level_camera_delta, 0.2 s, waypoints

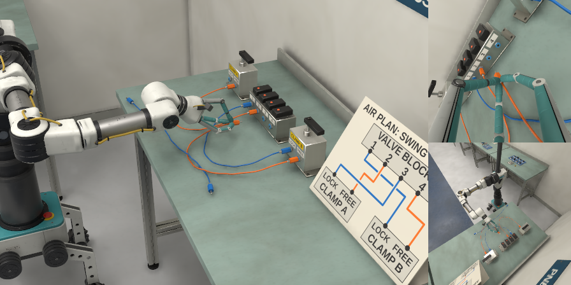R 36 1003 1615, 70 55 45, -46 84 -30, 2, tips 0 -4 198, 9 3 199, -8 3 199. Base. Camera 1947, -1 56 83, 100 1 0

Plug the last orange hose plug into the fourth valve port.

R549511484506523487498t500503500i491497497m510496496 B500500500
